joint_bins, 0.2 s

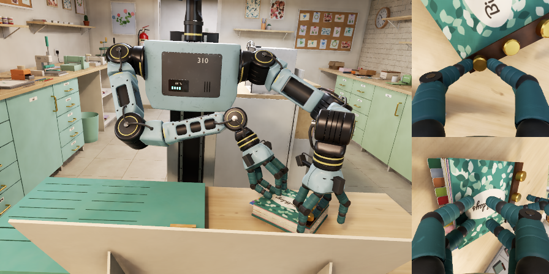R joints 44 -10 -75 88 20 -71 33, 390 248 59, 39 51 -76, 47 61 64, 14, tips 19 -15 131, 19 15 131, -19 15 131, -19 -15 131. L joints 51 49 -48 88 -115 99 138, 514 312 60, 0 0 -100, -34 94 0, 15, tips 19 15 132, 19 -16 132, -19 -56 131, -19 56 131. Torso joints 684. Base. Camera 1062 40 441, -94 2 -33, 0 100 4

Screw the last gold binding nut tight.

128 128 128 128 128 128 128 66 128 128 128 128 128 128 128 128 128 128 128 128 132 128 121 129 131 126 70 1 128 128 128 128 128 128 128 128 128 128 128 128 128 128 128 128
